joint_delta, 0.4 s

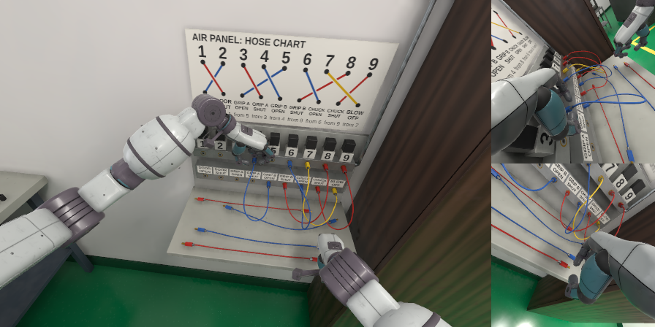R joints 67 50 -70 112 28 -65 48, 703 -176 49, 14 -13 -98, 96 27 10, 12, tips 24 35 133, 26 81 135, 8 55 93. L joints 66 30 -32 86 65 -75 -32, 836 147 216, 21 -2 -98, -49 86 -13, 14, tips 24 -34 134, 25 -84 135, 9 -54 92. Torso joints 537. Base. Camera 275 -102 708, 70 35 -63, 48 -88 4

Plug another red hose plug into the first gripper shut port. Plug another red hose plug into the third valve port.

R504484489473494514501501t500500500i500500500m500500499 L503510504544502478535498t500499500i500503500m500500501 B499500500
